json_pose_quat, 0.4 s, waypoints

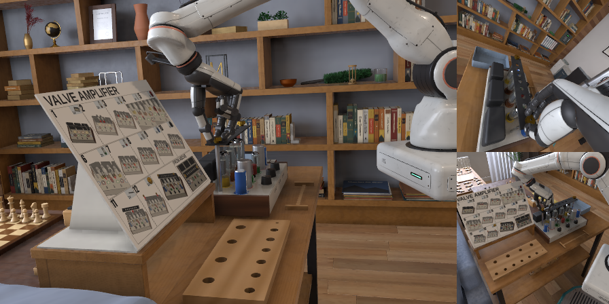R 609 -133 992, 0 -1 -100, -85 -53 0, 15, tips 20 47 176, 34 82 178, 9 85 177, -14 61 79, -31 59 72. Base. Camera 699 1028 1178, -10 -98 -20, -99 12 -6
{"arm": {"position": [0.609, -0.133, 0.992], "rotation": [0.002, 0.876, -0.483, 0.003], "gripper": 0.015, "thumb": [0.020, 0.047, 0.176], "index": [0.034, 0.082, 0.178], "middle": [0.009, 0.085, 0.177], "ring": [-0.014, 0.061, 0.079], "little": [-0.031, 0.059, 0.072]}, "base": [0.000, 0.000, 0.000]}

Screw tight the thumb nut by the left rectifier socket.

{"arm": {"position": [0.609, -0.131, 0.992], "rotation": [-0.001, 0.756, -0.654, -0.002], "gripper": 0.000, "thumb": [0.026, 0.074, 0.166], "index": [0.030, 0.064, 0.170], "middle": [0.008, 0.072, 0.172], "little": [-0.030, 0.059, 0.072]}}
